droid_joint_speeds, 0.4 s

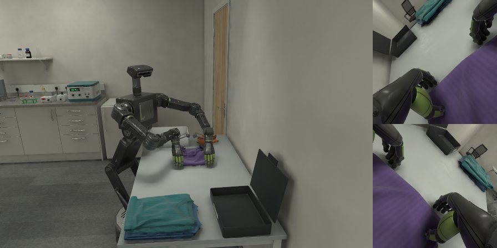R joints 61 8 -97 101 39 -109 138, 375 1 27, -8 8 -99, 70 -71 -12, 56, tips 15 12 124, 21 82 125, 4 82 125, -12 82 122, -27 85 109. L joints 73 32 -99 74 93 -40 -24, 541 115 25, -5 10 -99, -47 87 11, 56, tips 15 -11 124, 21 -82 125, 4 -82 125, -13 -83 121, -28 -85 109. Torso joints 467. Base. Camera 1263 -1449 852, -47 83 -30, 87 49 -2

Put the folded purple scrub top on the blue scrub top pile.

[-0.02, 0.00, -0.02, -0.03, -0.02, 0.03, 0.00, 0.42, 0.000, 0.000, 0.000, 0.000, 0.000, 0.000, 0.000, 0.000, 0.000, 0.000, 0.000, 0.000, 0.000, 0.000, 0.000, -0.03, -0.01, 0.00, -0.03, 0.00, 0.02, -0.02, 0.42, 0.000, 0.000, 0.000, 0.000, 0.000, 0.000, 0.000, 0.000, 0.000, 0.000, 0.000, 0.000, 0.000, 0.000, 0.000, 0.000, 0.000, 0.000, 0.000]
